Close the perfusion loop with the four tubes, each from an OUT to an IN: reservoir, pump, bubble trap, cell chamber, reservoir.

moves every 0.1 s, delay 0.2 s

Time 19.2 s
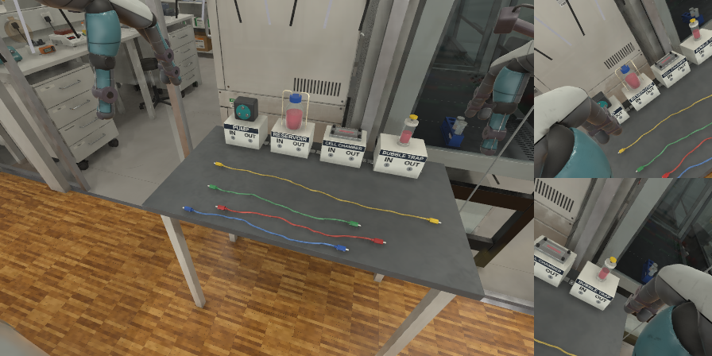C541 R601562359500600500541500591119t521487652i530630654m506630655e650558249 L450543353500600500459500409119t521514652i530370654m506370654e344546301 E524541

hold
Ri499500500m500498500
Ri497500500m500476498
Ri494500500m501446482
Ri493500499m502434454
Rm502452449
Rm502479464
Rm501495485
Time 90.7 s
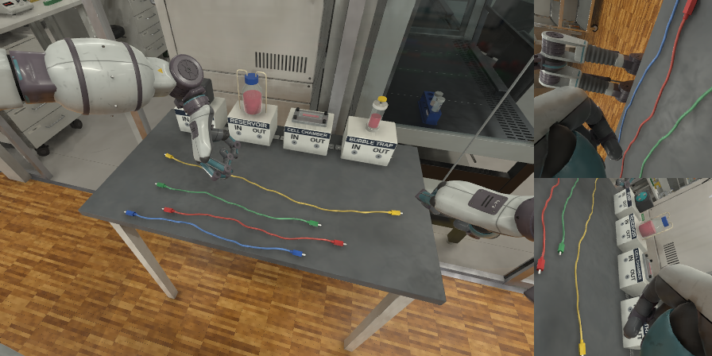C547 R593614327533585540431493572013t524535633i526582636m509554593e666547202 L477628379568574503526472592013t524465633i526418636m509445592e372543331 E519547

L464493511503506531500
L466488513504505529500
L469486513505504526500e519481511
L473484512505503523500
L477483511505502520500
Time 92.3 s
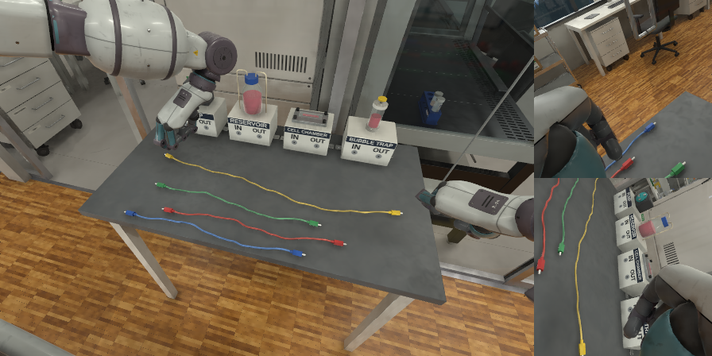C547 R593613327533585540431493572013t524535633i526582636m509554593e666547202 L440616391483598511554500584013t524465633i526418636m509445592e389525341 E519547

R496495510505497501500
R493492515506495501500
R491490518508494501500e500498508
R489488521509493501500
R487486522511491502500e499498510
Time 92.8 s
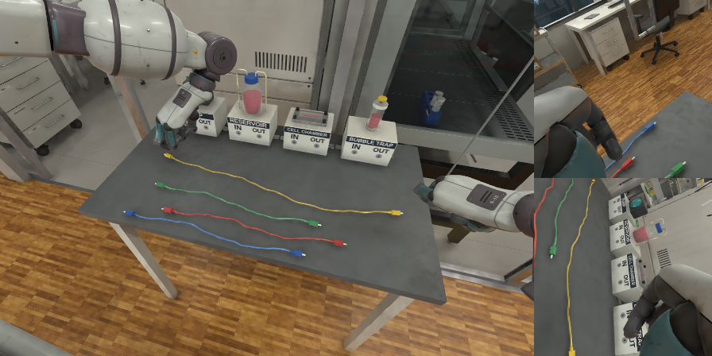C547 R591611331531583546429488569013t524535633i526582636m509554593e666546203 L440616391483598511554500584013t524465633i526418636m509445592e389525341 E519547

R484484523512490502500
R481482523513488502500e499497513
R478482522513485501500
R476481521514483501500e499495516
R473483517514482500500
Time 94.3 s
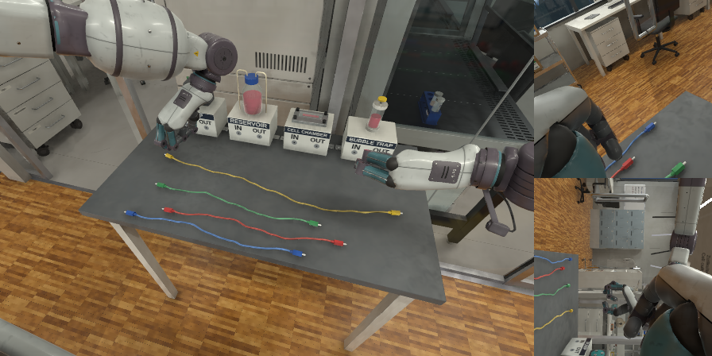C547 R553595347462549578408478469013t524535633i526582636m509554593e663539229 L440617391483598511554500584013t524465633i526418636m509445592e389526341 E519547

R510531474494473482500e492488523
R520532475493474481500
R528531476491476479500e492488523
R536526479491478477500 L500499501501500500500
R541525480490480476500e491487522
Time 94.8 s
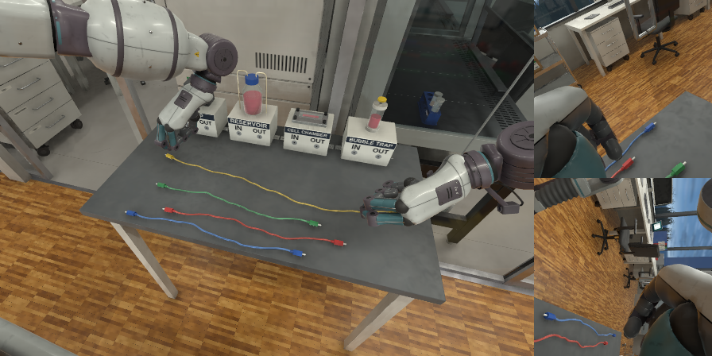C547 R554610333445565552430498429013t524535633i526582636m509554593e660534240 L440617391483598511554500584013t524465633i526418636m509445592e390526341 E519547

R546518484490481475500
R549515486489484475500e489488521
R551509490489486475500
R551504493490488476500e490489517
R549501495490490476500 L500502499
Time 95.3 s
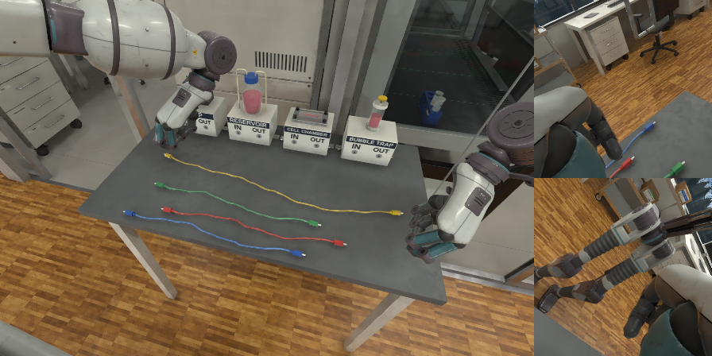C547 R576621321463590523460507409013t524535633i526582636m509554593e656526247 L440616391483598511554500584013t524465633i526418636m509445592e389525340 E519547

R545496496491491478500e492491515
R541493498492493479500
R537492499493494481500e493493511
R532488501495495483500
R526490500495496486500
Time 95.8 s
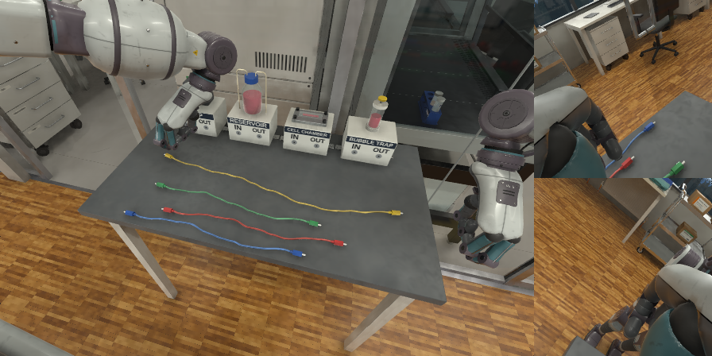C547 R602621317496600505479504402013t524535633i526582636m509554593e652521254 L440616391483598511554500584013t524465633i526418636m509445592e389525340 E519547

R520494499496498489500e496498508
R515494501497499492500
R509495501498499495500
R504497501499499497500
hold
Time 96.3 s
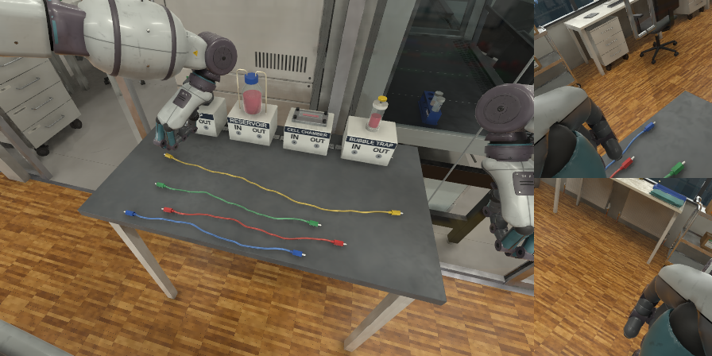C547 R616617317518598498485500401013t524535633i526582636m509554593e650519257 L440616391483598511554500584013t524465633i526418636m509445592e389525340 E519547

hold
hold
hold
B503502501
B510508503
B519516506
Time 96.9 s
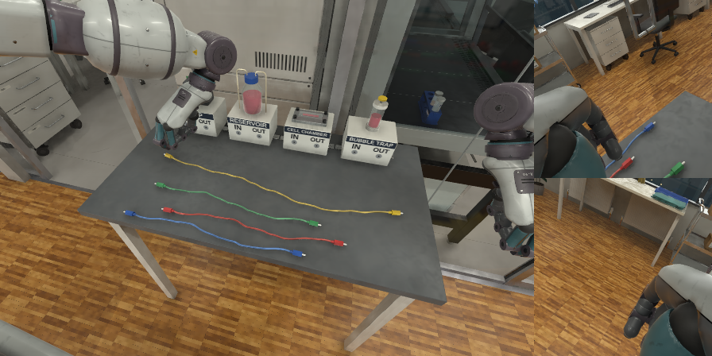C547 R617616317521598497486500401013t524535633i526582636m509554593e649518258 L440616391483598511554500584013t524465633i526418636m509445592e389525340 E519547

B528524509
B536530512
L497504505499500500500 B540534513
B541535513
B539533512
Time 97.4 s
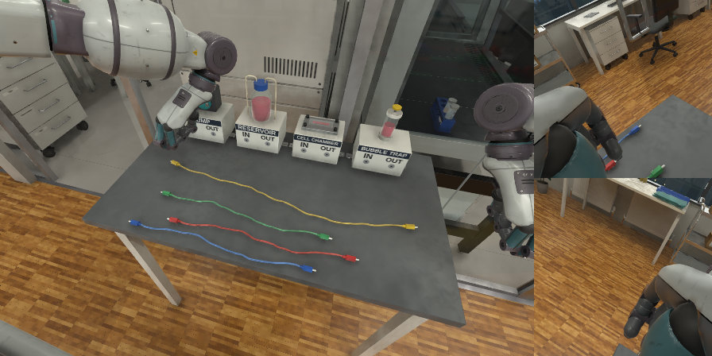C547 R617616318520598497486500401013t524535633i526582636m509554593e649518258 L440616391482598512554499584013t524465633i526418636m509445592e388525341 E519547

B534529511
B527523509
B518515506
B508507503
hold
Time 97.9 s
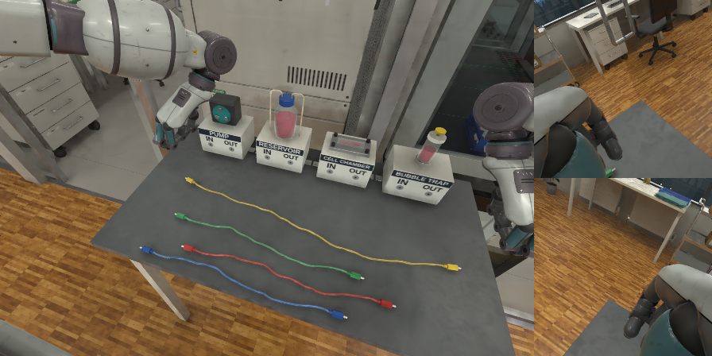C547 R617616317521598496486499401013t524535633i526582636m509554593e650518257 L440616391483598511554500584013t524465633i526418636m509445592e389525339 E519547

hold
hold
hold
hold
hold
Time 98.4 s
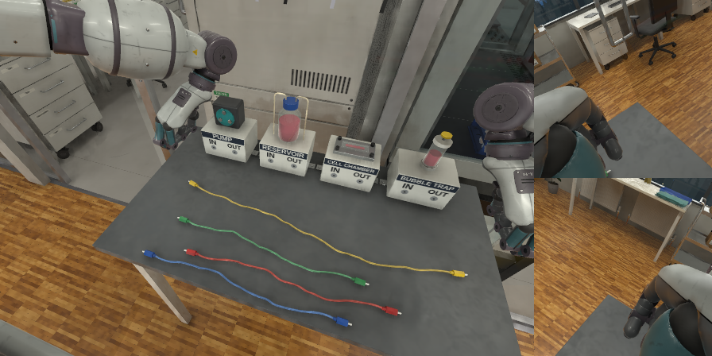C547 R617616318521598497486500401013t524535633i526582636m509554593e649518258 L440616391482598511554500584013t524465633i526418636m509445592e389525341 E519547

hold
hold
L501499498
hold
L500501501 E494503
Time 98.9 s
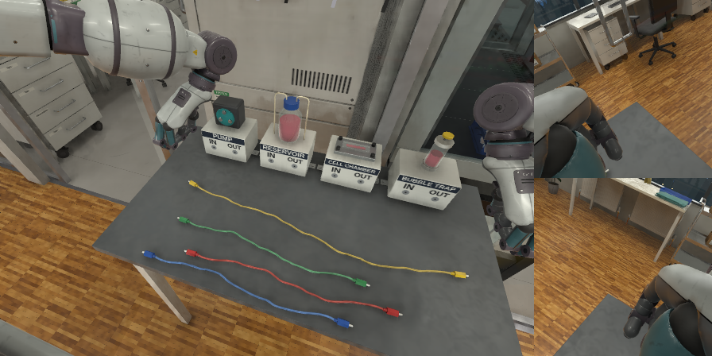C547 R617616317521598497486500401013t524535633i526582636m509554593e649518257 L440616391482598511554500584013t524465633i526418636m509445592e389525340 E519547

E476512
E456522
E448526
E460520
hold
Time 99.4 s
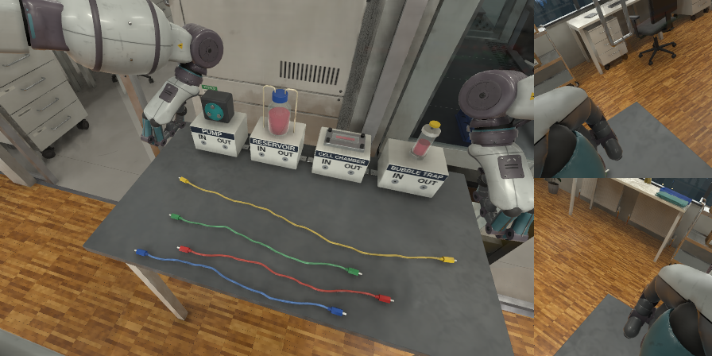C549 R611615326521598498492500400013t524535633i526582636m509554593e647517268 L429615387482598510548500588013t524465633i526418636m509445592e382524333 E515549

hold
hold
hold
hold
hold
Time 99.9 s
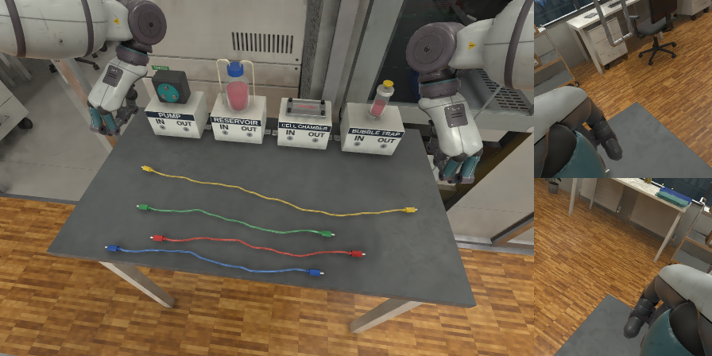C553 R596614341521598501506500400013t524535633i526582636m509554593e640516289 L408614376480598507535500594013t524465633i526418636m509445592e368523316 E507553

R500502500 L500502500
R500506500 L500505500
R500512500 L500511500
R499517500 L500517500
R499523500 L501524501
R499529499 L501529500
R500534498 L502533500
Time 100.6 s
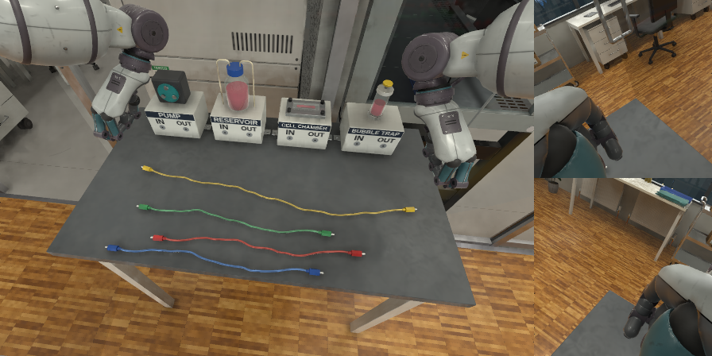C553 R596619341521598501506500400013t524535633i526582636m509554593e640518291 L408619376480598507535500594013t524465633i526418636m509445592e369525317 E507553

R500535499e496515508 L502536499e507514507
R500536499500501500500 L502537499500499500500
R500537498 L501537499
R499536498 L502534500
R499532499e502527501 L502531500
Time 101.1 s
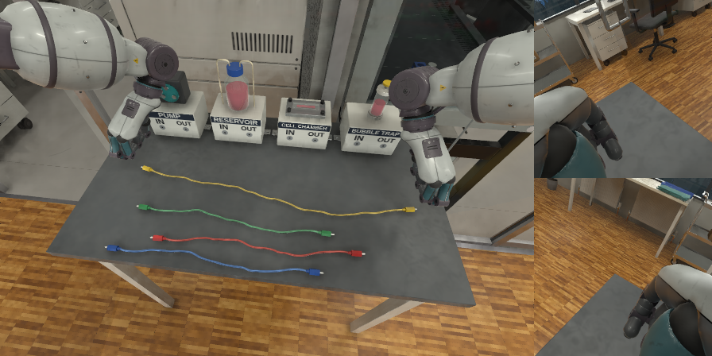C553 R596635341521598501506499400013t524535633i526582636m509554593e638526295 L409635376480598507535501594013t524465633i526418636m509445592e372532321 E507553

R499525499 L501526499
R501521498 L501521498
R500513499 L501513500e504503502
R500509499 L501508500
L500504500
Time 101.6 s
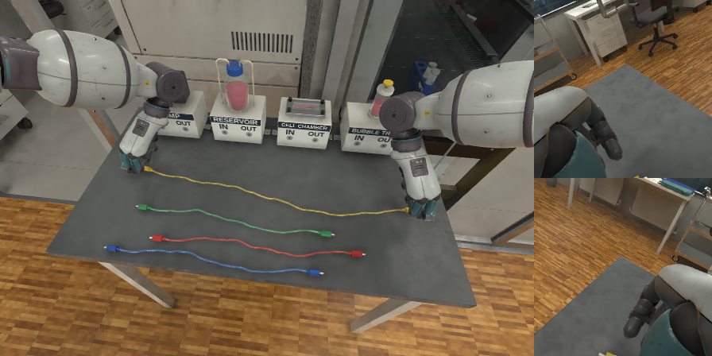C553 R596650340521598500505499400013t524535633i526582636m509554593e637537296 L409650375480598507534500594013t524465633i526418636m509445592e375540323 E507553

R500502499
hold
hold
hold
R500501500 L500502500
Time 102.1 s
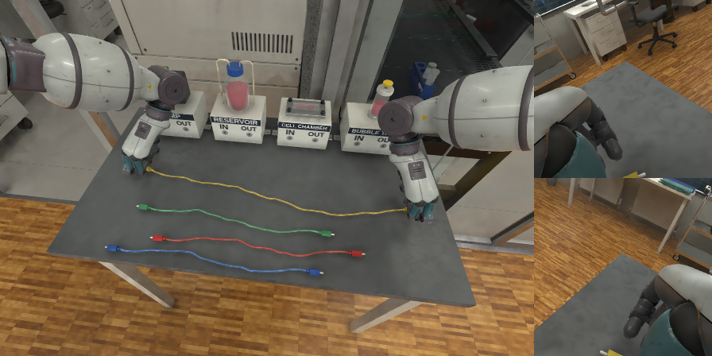C553 R596652340521598501506499400013t524535633i526582636m509554593e637538297 L410652376480598507534500594013t524465633i526418636m509445592e376541324 E507553

R499502500501501501500 L500504500
R499504500 L500506499
R500504500 L500506499
R500505500 L500506499
R500505500 L500505500
R500506500 L500505500
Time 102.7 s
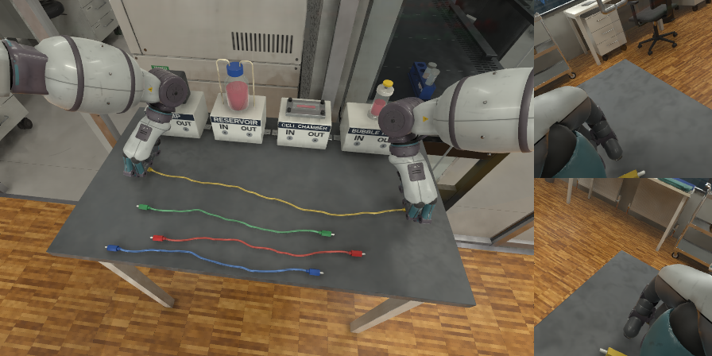C553 R596654340520598501505500400013t524535633i526582636m509554593e637539297 L410654375480598507534500594013t524465633i526418636m509445592e377542324 E507553

R500506501 L500505500
R500506501 L500506500
R500505500 L500505500
R500504500 L500504500
R500503500 L500503500
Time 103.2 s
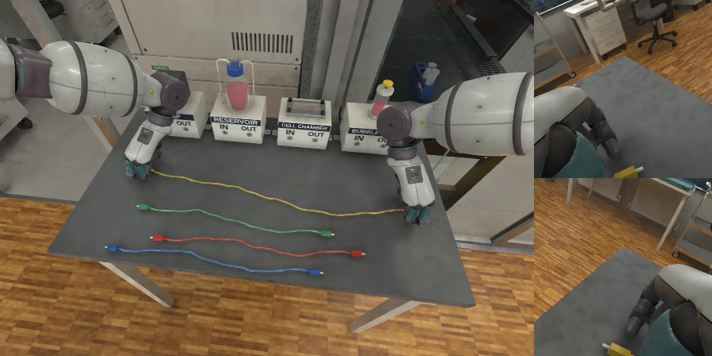C553 R596656340520598501505500400013t524535633i526582636m509554593e636541297 L410657375480598507534500594013t524465633i526418636m509445592e377543325 E507553

R500503500 L500503500
L500503500
R500502500
L500501500
R500501500 L500501500
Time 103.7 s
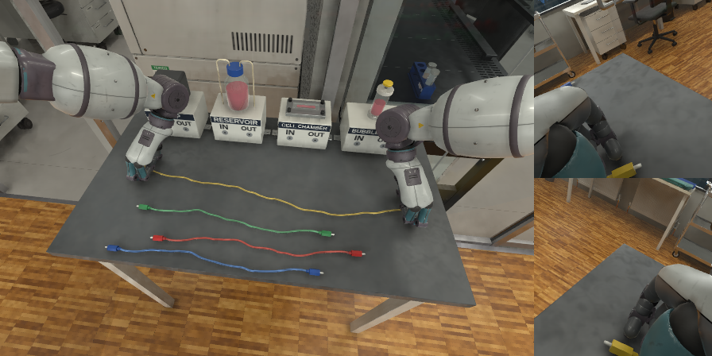C553 R596658340520598501505500400013t524535633i526582636m509554593e636542298 L409659375480598507534500594013t524465633i526418636m509445592e378544325 E507553

R500501500 L500502500
hold
R500501500
R500501500 L500502500
hold
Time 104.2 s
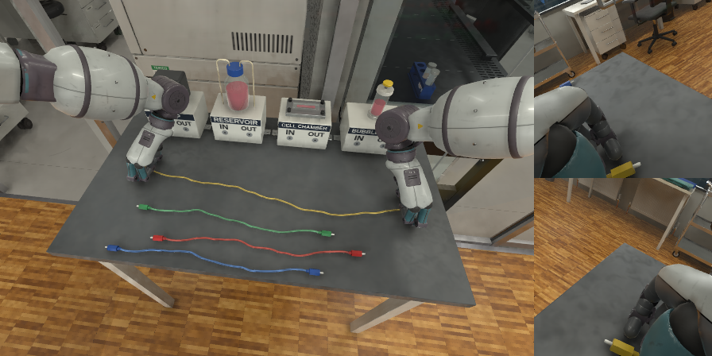C553 R596659340520598501505500400013t524535633i526582636m509554593e636542298 L409659375480598507534500594013t524465633i526418636m509445592e378545325 E507553

L500500500
hold
Lt500501501
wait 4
L500501501t500501500
R500501500
hold
R500501500t500501500i500498500 Lt500499500i500502500
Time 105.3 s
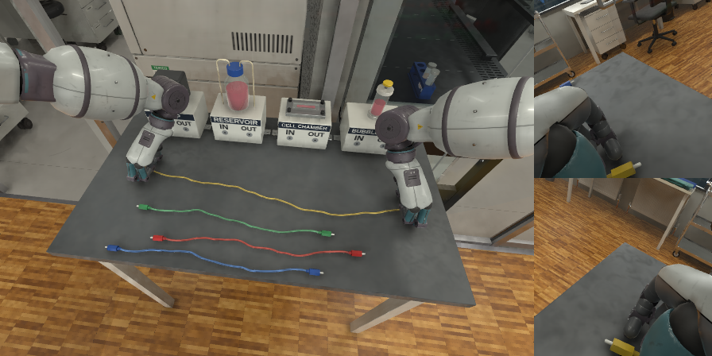C553 R596659340520598501505500400013t524535633i526582635m509554593e636542298 L409659375480598507534500594013t524465633i526418636m509445592e378545325 E507553

Rt500505500i501495500 L500501500t500496500i501505500
Li501505500
Ri501495500 Li501505500
R500501501i500495500 Lt500498500i500505500
Ri500495500 L500501500i500505500
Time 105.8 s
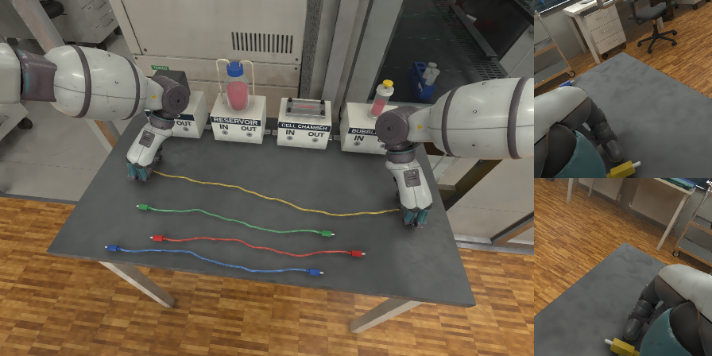C553 R596659340520598501505500400007t524539633i526578635m509554593e636542298 L410659376480598507534500594008t524463633i526422635m509445592e378545325 E507553

R500501500t500502500i501495500 Lt500498500i501505500
Rt500503500i501495500 Lt500497500i501505500
Rt500499500i500499500 Lt500500501i500501500
Rt500501499i500499498m500500498 Lt500499500i500501499
Rt500502499i500498498m500499496 Lt500498499i500502498m500501496
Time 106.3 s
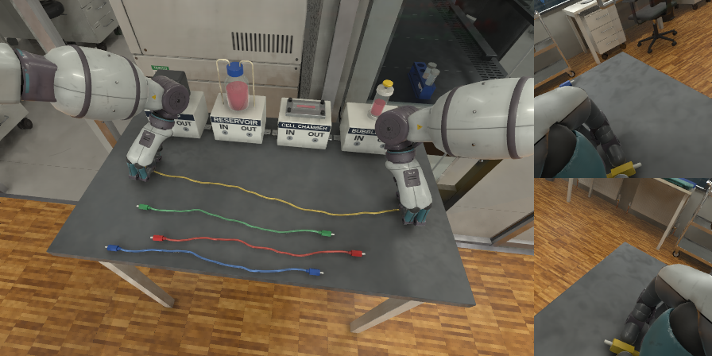C553 R596659340520598501505500400002t524541633i527572636m509554593e636542298 L410659376480598507534500594003t524460633i527429636m509445592e378545325 E507553

Rt500504499i500497499
Rm500500496 Lt500497499i501504499m500500496
Rm500500496 L499501500m500500496
Rm500500496 Lm500500496
Rm500500496 Lt500497499m500500496
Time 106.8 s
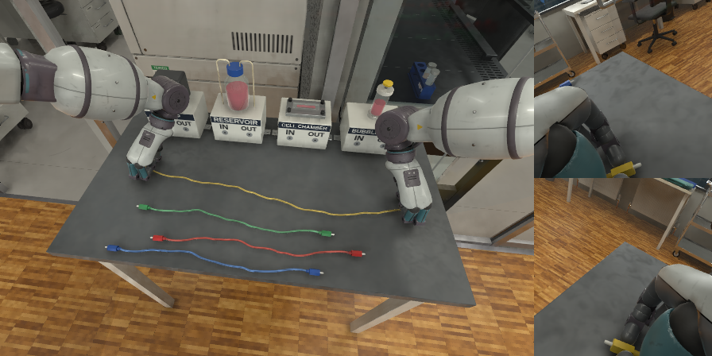C553 R596659340520598501505500400001t524541632i527571635m509553589e636542298 L410659375480598507534500594001t524460632i527429635m509446589e378545325 E507553

Rm500500497 Lm500500496
hold
Rm500501498 Lm500499497
hold
hold
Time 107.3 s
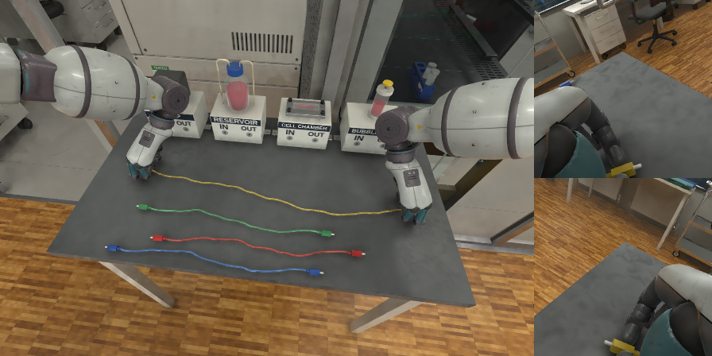C553 R596659340520598501505500400001t524541632i527571635m509553583e636542298 L409659376480598507534500594001t524459632i528430635m509446582e378545325 E507553

Rm500501501 Lm500500502
Rm500500502 Lm500501503
Rm500500503 Lm500501504
Rm500500503 Lt501496499m500500503
Rm500500503 Lm500500503
hold
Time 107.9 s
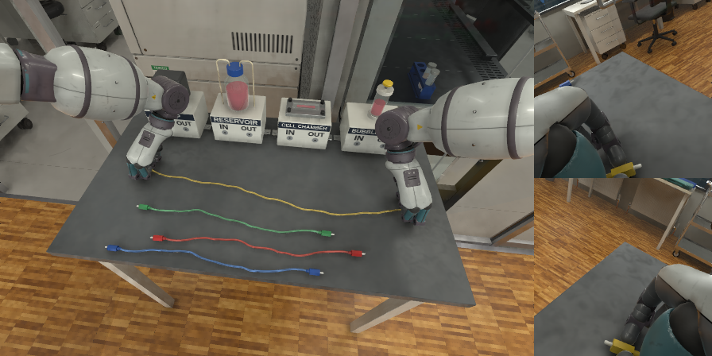C553 R596659340520598501505500400001t524541632i527571635m509555584e636542298 L409659376480598507534500594001t524459632i528430635m509446584e378545325 E507553

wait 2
L500500500
R500499500 L500499500
R500498500 L500498500
R499497500 L501496500
R499495500 L501495500
R499494500 L501494500
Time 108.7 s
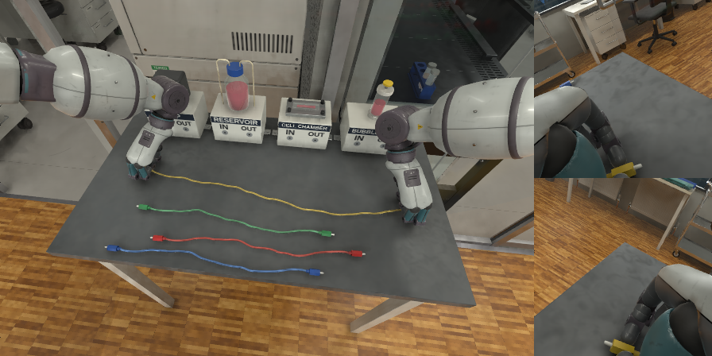C553 R596659340520598501505500400001t524541633i527571635m509555586e636542298 L409659375480598507534500594001t524459633i528430636m509446586e378544325 E507553

R499493501 L501494500
R498493501t501504499i501496498 L501493500
R498493501 L501493499
R499494500 L501493499i500504498
R499494500 L501495499t501496499m500500499
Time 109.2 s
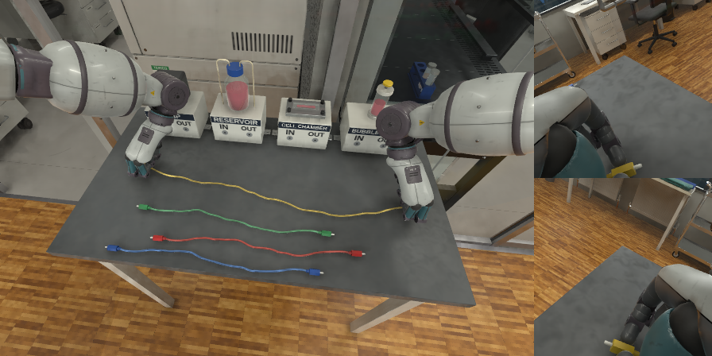C553 R595656340520598502505501400001t524542633i527571635m509555586e636541297 L410656375480598507534500594000t524458633i528430635m509446586e377543325 E507553

R499496500 L501496500m500500497
Rt500504499i500496499m500500498 Li501505498m500500496
R500499500m500500496 Lm500500496
Lm500500496
Ri501495498m500500496
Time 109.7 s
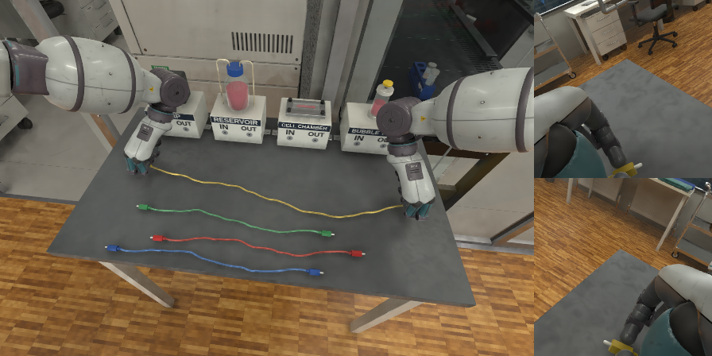C553 R594653340520598501505501400000t525543633i527570635m509555586e637540297 L411653375480598507534500594000t525458633i527431635m509446584e377542324 E507553

Rt501504498m500500497 Lm500499498
hold
Rm500501498
R500501500500499500500
R499501501 L501500500500501499500
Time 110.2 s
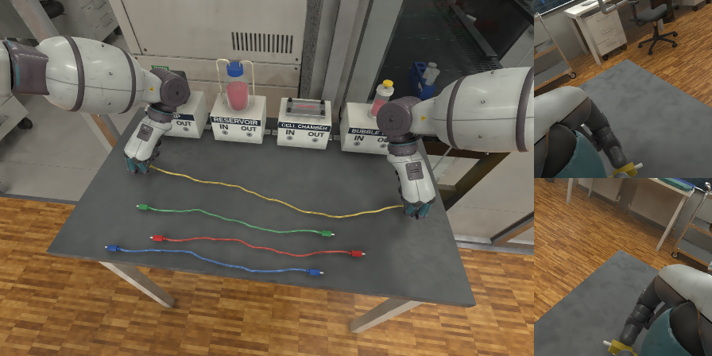C553 R595653340520598501505500400000t525543633i527570636m509555580e637539297 L411653375480598507534500594000t525458633i527431636m509445579e377542324 E507553

R497500502500498500500 L502499501500502499500
R495499503500496500500 L503499501500503500500
R493499505500494500500 L504498502500505500500
R491499506500492499500 L505499502500507500500
R490499507500491499500 L506498502500509500500
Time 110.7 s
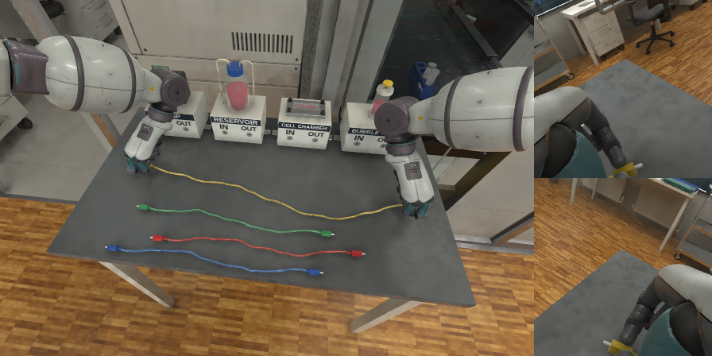C553 R594653341520598502508500400000t525543633i527570636m509556579e636539298 L411653376481598507537500593000t525458633i527431636m509445579e377542324 E507553

R489499508500490500500 L507499502500510500500
R489499508500490500500 L507498502500510500500
R490498508501490500500 L507498502500510500500
R491498508501490500500 L506498502500510500500
R491499508500489500500 L506498502500510500500
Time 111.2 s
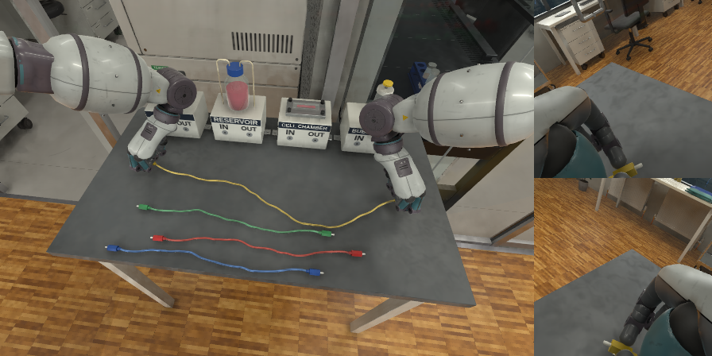C553 R589653345520598505524500403000t525543633i527570636m509556579e631539303 L414652377483598510550500586000t525458633i527431636m509445579e378540325 E507553

R490499507500489499500e488495510 L505498503500510500500
R491499507500490499500 L505499503500510500500
R491499508500490500500 L505499503500510500500e504494503
R493500507500490500500 L505499503500510500500
R493499507501489500500 L506498502500510500500
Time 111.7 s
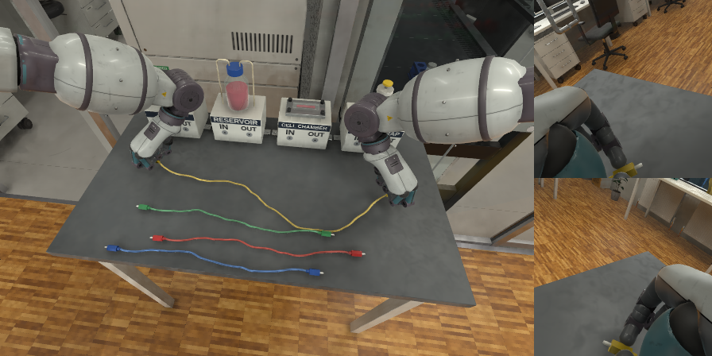C553 R584652348519598509540501408000t525543633i527570636m509556579e625537307 L417651378484598512563500577000t525458633i527431636m509445579e380539326 E507553

R493498507501489500500 L506498502500510500500
R493499507500490499500 L505498502500510500500
R493500506500490499500 L504499502500510500500
R493500507500489500500 L504499503500510500500
R494499507501489500500 L504499503500510500500
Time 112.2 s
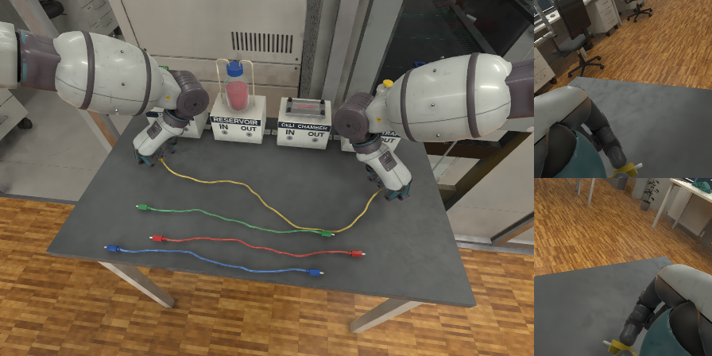C553 R580651352517598513557500418000t525543633i527570636m509556579e622536310 L420650379487598515577500563000t525458633i527431636m509445579e381536327 E507553

R494499506500490500500 L505500502500510500500
R494499506500490500500 L504500502500510500500
R494499507500490500500e493494504 L504499503500510500500
R495500507501489500500 L504499502500510500500
R495499506501489499500 L504499503500510499500e494505496
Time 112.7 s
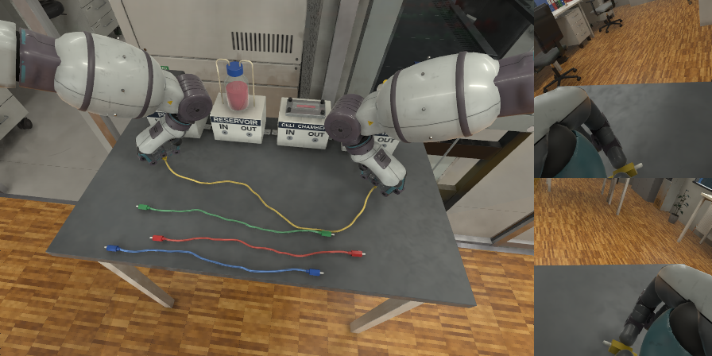C553 R577651356515598515571500430000t525543633i527570636m509556579e619534312 L422650381490598517587500549000t525458633i527431636m509445579e381535327 E507553

R495500506500490499500 L503500502500510499500e491509495
R494499507500490500500 L503499503500510500500
R494499507500490500500 L504499503500510500500t500495498m500500499
R495499508501489500500 L505498504500510500500
R495500507501489500500e503507498 L505500503500510500500
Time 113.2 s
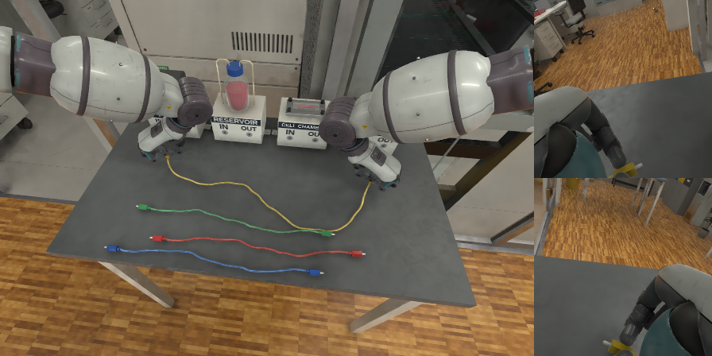C553 R574651359512598518583500444000t525543633i527570636m509556579e616532314 L424650382494598517595500532000t525458633i527431636m509445579e379536326 E507553

R495500508500489500500e505511497 L504500503500510500500
R495500508500490500500t501505498i501495497 L504499504500510500500e495502496
R496500509501490500500 L504499504500510500500e491509494
R495500509501490500500 L503500505500510499500
R495500509500489500500 L503501505500511499500t501494498i501505497
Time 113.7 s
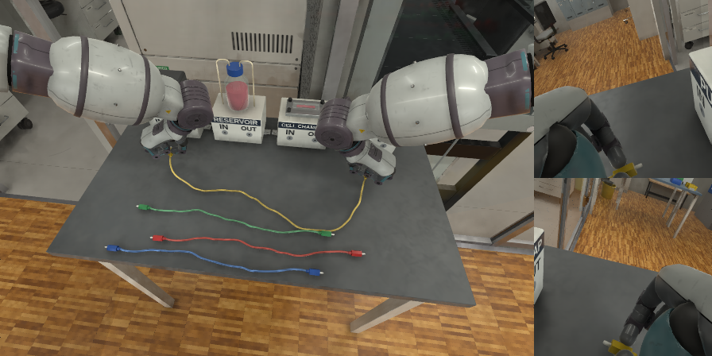C553 R571651364509598520592500461000t525543633i527570636m509556579e616534314 L427649384497598518599500515000t525458633i527431636m509445578e378535326 E507553

R496499510500489499500 L504498506501511500500t501495499i501504498
R498499510501490500500 L504499505500510500500t500495498
R498500510501491500500e503503498 L504499505500509500500
R498499510501492500500e506507497 L503499506500508500500t500496498
R498500508500493500500e506510497 L503500505500506500500
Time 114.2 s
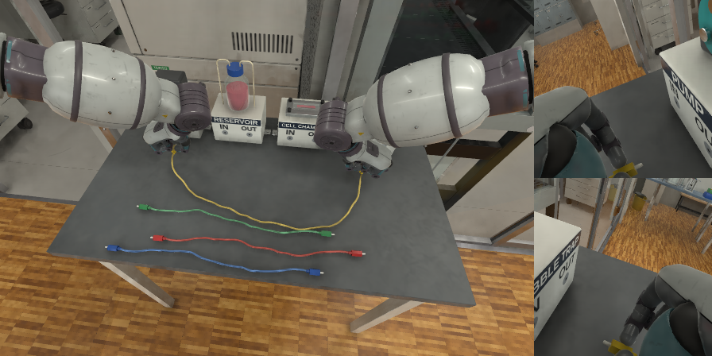C553 R569651369505597522598500478000t525543633i527570636m509556579e615533314 L429649387500598518600500497000t525458633i528431636m509445578e376536324 E507553

R499501506500495500500 L501501503500504500500
R499499505501497500500 L501499503501503499500
R499500502501498500500
hold
hold
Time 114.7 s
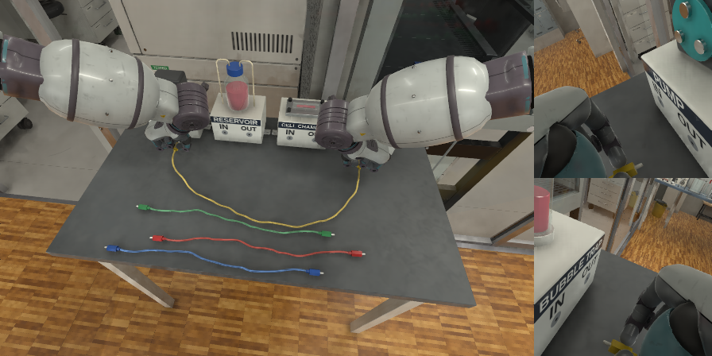C553 R568650373503597523599500489000t525543633i527570636m509556579e617535313 L430649389502598518599500487000t525458633i528431636m509445578e376535323 E507553

hold
hold
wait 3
R500499501 L500500501
R501499502 L501500502499500500500
R501499504499500500500 L501500504
